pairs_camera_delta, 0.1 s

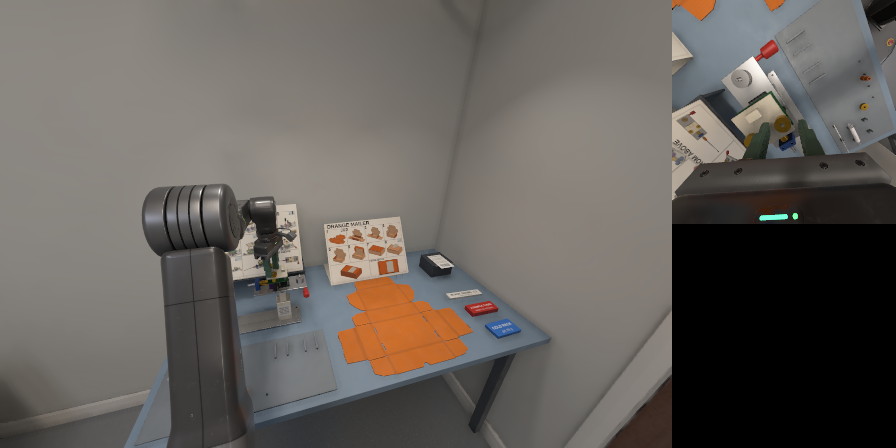R -221 159 779, 0 92 40, -23 38 -89, 40. Camera 707, 0 -92 -40

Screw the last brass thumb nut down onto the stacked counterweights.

position x=-12 y=+1 z=-26 rotation rx=+0.2 ry=-9.7 rz=-4.2
